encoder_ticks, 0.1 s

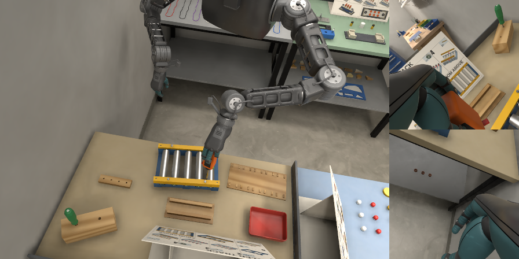R joints -17 48 -27 129 22 -79 46, 270 -232 84, -43 0 -90, 90 -1 -43, 23, tips 15 20 124, 15 73 126, 6 43 74, -10 40 66. L joints 68 47 -79 100 42 -67 62, 615 202 265, 1 0 -100, -100 -6 -1, 37, tips 14 -19 124, 24 -70 125, 7 -71 126, -10 -43 56. Torso joints 559. Base. Camera 1239 424 1211, -57 -27 -78, -49 87 6
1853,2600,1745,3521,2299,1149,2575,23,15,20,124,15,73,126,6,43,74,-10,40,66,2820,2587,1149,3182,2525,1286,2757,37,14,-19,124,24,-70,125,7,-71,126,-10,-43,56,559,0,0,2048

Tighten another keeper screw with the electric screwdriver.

1852,2600,1745,3520,2299,1150,2575,23,15,20,124,15,73,126,6,43,75,-10,40,66,2822,2627,1144,3282,2543,1296,2710,21,19,-57,111,22,-52,120,6,-52,119,-10,-43,57,559,0,0,2048
